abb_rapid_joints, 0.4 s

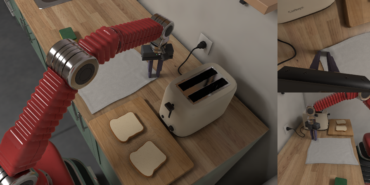R joints -15 41 68 0 71 -50, 684 174 15, 0 -1 -100, -91 42 0, 26. Camera 180 -397 891, 36 48 -80, 84 -54 5
MoveAbsJ [-14.8,41.3,67.7,-0.3,70.9,-49.9], vmax, fine, tool0;
g_MoveTo 26.4;

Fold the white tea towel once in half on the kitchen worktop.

MoveAbsJ [-14.8,41.7,68.0,-0.2,70.4,-50.0], vmax, fine, tool0;
g_MoveTo 17.1;
